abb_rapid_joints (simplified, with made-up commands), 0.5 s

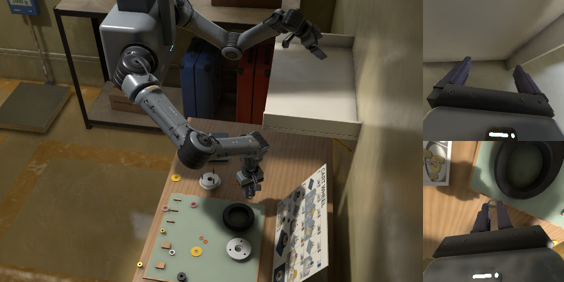R joints 66 40 -100 89 -63 -18 11, 446 -239 67, 1 0 -100, -82 -57 -1, 20. L joints 46 12 -18 97 -27 -107 41, 663 244 462, 59 38 -71, -22 93 31, 94. Torso joints 618. Base. Camera 529 -1406 1459, -14 71 -69, 98 18 -2
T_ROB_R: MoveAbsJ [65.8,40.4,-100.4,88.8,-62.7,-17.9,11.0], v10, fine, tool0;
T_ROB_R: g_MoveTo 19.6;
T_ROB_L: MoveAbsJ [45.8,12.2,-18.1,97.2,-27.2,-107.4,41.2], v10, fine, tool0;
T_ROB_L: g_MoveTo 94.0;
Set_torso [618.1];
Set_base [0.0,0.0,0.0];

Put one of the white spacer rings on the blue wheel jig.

T_ROB_R: MoveAbsJ [66.9,51.4,-103.6,111.9,-64.8,-24.7,2.4], v300, fine, tool0;
T_ROB_R: g_MoveTo 9.6;
T_ROB_L: MoveAbsJ [45.9,12.2,-18.2,97.1,-27.3,-107.4,41.2], v10, fine, tool0;
Set_base [0.0,0.1,0.0];
